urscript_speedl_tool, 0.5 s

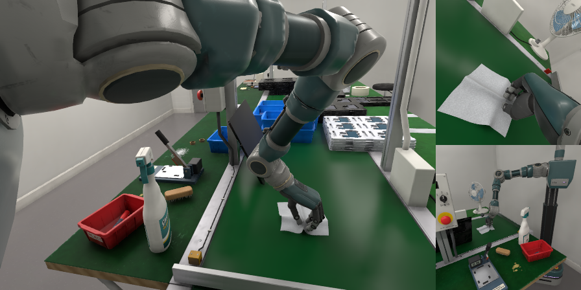R 204 471 591, 1 100 0, 98 -1 -20, 9, tips 15 36 123, 21 59 125, 4 61 125, -12 56 122, -28 58 109. Camera 485, -3 36 93, 100 7 0

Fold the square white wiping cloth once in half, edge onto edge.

speedl(in_tool([0.068, -0.009, -0.015, -0.02, -0.01, -0.02]), a=5)
rq_move(165)
set_thumb([0.000, -0.021, 0.002])
set_index([0.000, 0.020, 0.000])
set_middle([0.000, 0.016, 0.000])
set_ring([0.000, 0.027, 0.000])
set_little([0.000, 0.025, 0.000])
